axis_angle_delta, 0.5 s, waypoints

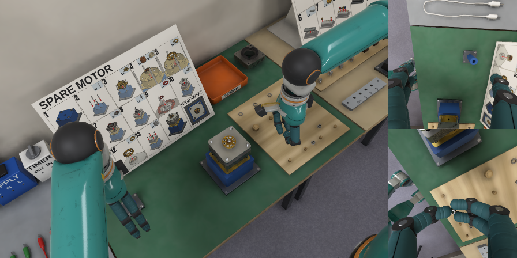R 436 -166 103, -1 0 -100, 78 -62 -1, 0, tips 0 -10 130, 12 5 130, -12 9 132. L 596 225 172, -1 0 -100, 97 -25 -1, 126, tips 0 76 146, 12 -74 147, -12 -74 147. Base. Camera 277 262 778, 44 -36 -82, -75 -65 -11

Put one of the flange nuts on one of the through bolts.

right position: 8.0 8.8 5.6; rotation: -0.03 -0.15 -0.99 2.4; thumb: 0.0 0.3 -0.1; index: 0.0 0.0 0.0; middle: 0.0 -0.4 -0.2
left position: 0.0 0.0 0.0; gripper: 12.6; thumb: 0.0 0.0 0.0; index: 0.0 0.0 0.0; middle: 0.0 0.0 0.0
base: 0.0 0.0 0.0
